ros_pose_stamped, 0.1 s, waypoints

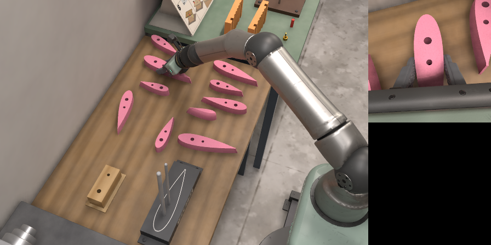R 743 -366 778, 69 -13 -71, -19 -98 0, 44. Base. Camera 221 639 1985, 24 -53 -81, -92 -38 -2
pose: {position: {x: 0.7435, y: -0.3659, z: 0.7778}, orientation: {x: 0.921, y: -0.087, z: 0.379, w: 0.037}}
gripper: {position: 0.0440}
base: {forward: 0.0000, left: 0.0000, turn_left: 0.000}

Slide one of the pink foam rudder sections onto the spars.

pose: {position: {x: 0.7396, y: -0.3566, z: 0.8378}, orientation: {x: 0.921, y: -0.081, z: 0.381, w: 0.035}}
gripper: {position: 0.0331}
base: {forward: 0.0001, left: -0.0004, turn_left: 0.000}
